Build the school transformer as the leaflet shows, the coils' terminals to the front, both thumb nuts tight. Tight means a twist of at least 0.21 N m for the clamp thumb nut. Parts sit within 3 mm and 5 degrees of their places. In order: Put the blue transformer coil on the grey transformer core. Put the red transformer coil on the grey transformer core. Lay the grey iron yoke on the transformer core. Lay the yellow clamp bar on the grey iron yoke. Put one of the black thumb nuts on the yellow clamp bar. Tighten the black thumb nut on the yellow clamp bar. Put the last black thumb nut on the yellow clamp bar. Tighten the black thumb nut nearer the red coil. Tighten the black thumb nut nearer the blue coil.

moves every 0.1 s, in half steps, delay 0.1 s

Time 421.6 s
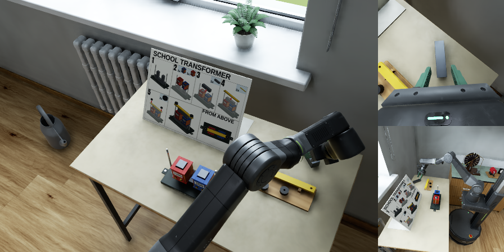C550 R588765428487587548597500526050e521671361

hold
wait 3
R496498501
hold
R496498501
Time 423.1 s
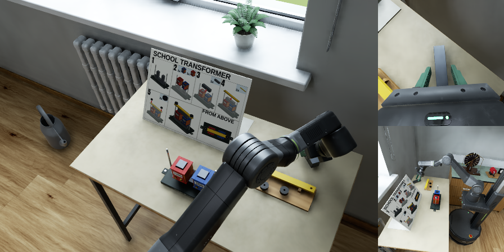C550 R586772435488587548597500525050e521676365

R495518511
R496516509
R497508505
hold
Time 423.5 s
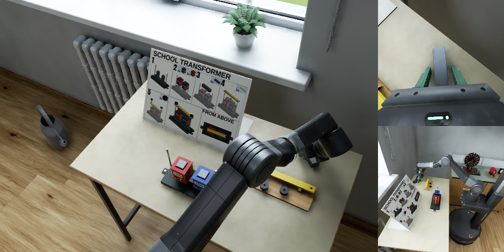C550 R585776438488587548597500525050e522679368

hold
R498498498500500500460
R498498498500500500460
R498498500500500500460
R498498500500500500461
R498498500
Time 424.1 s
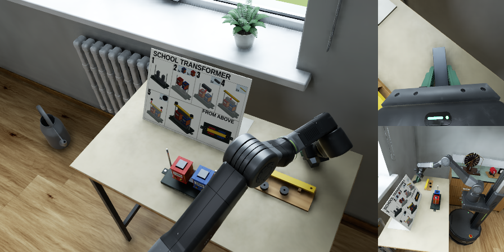C550 R585776438487587548597500525030e522679368

hold
R498490500
R498476500
R498456500
R498438500
R498436498
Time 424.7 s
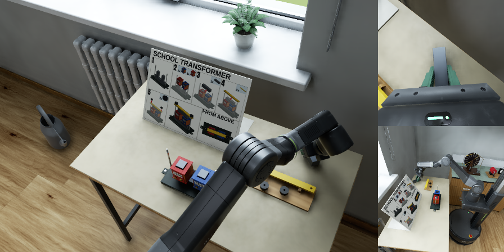C550 R585772438487587548597500525030e521677367

R498448498
R498468498
R498484500
hold
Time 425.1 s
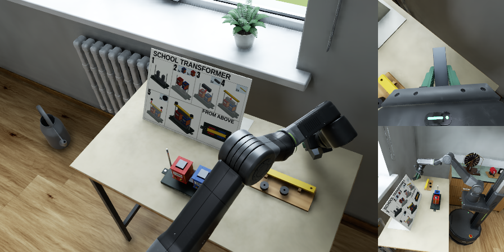C550 R585762438488587548597500525030e519672366

hold
hold
R479482493502498500500
R457470489502496500500
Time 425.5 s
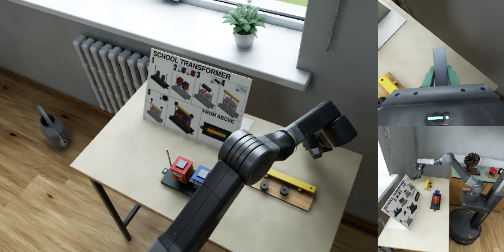C550 R584762437487587548597500525030e518671365

R432456481500490498500
R415450477500484500500
R407444477500480500500
R405442475500480500500
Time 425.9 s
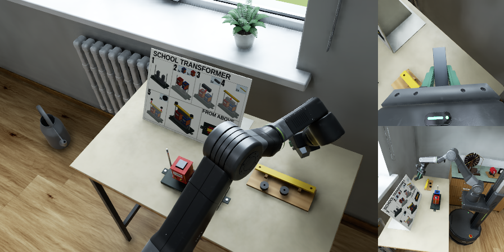C550 R569753434483587547594500533030e511660362

R403442475500480500500
R403442475500478500500
R405442475500478502500
R405442475500480502500
